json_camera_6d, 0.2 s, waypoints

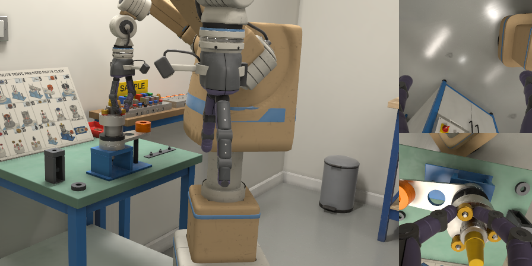R -228 -73 1362, -5 97 24, -46 19 -87, 18, tips 0 -18 146, 0 16 146. L 21 35 645, -5 97 24, -13 -25 96, 126, tips 0 75 146, 0 -74 147. Base. Camera 473, 5 -97 -24
{"right": {"position": [-0.228, -0.073, 1.362], "rotation": [0.887, 0.154, -0.435, -0.459, 0.193, -0.867], "gripper": 0.018, "thumb": [0.000, -0.018, 0.146], "index": [0.000, 0.016, 0.146]}, "left": {"position": [0.021, 0.035, 0.645], "rotation": [-0.990, -0.016, -0.138, -0.130, -0.247, 0.960], "gripper": 0.126, "thumb": [0.000, 0.075, 0.146], "index": [0.000, -0.074, 0.147]}, "base": [0.000, 0.000, 0.000]}

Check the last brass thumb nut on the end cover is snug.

{"right": {"position": [-0.228, -0.073, 1.362], "rotation": [0.887, 0.154, -0.436, -0.460, 0.193, -0.867], "gripper": 0.050, "thumb": [0.000, -0.037, 0.146], "index": [0.000, 0.037, 0.146]}, "left": {"position": [0.021, 0.035, 0.645], "rotation": [-0.990, -0.015, -0.138, -0.130, -0.247, 0.960], "gripper": 0.126, "thumb": [0.000, 0.075, 0.146], "index": [0.000, -0.074, 0.147]}, "base": [0.000, 0.000, 0.000]}
